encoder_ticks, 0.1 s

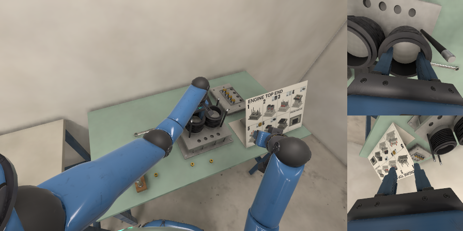R joints 8 0 142 0 -100 0, 490 -272 327, 67 -9 -74, 14 99 1, 40. L joints -22 47 51 0 -98 52, 646 -12 186, -1 -1 -100, -50 86 0, 53. Torso joints 802. Base. Camera 108 12 881, 61 10 -79, 17 -99 0
2138,2053,3668,2050,905,2052,40,1800,2578,2633,2053,933,2640,53,802,0,0,2048

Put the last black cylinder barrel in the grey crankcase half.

2138,2050,3671,2050,906,2052,40,1799,2575,2627,2052,943,2640,72,802,0,0,2048
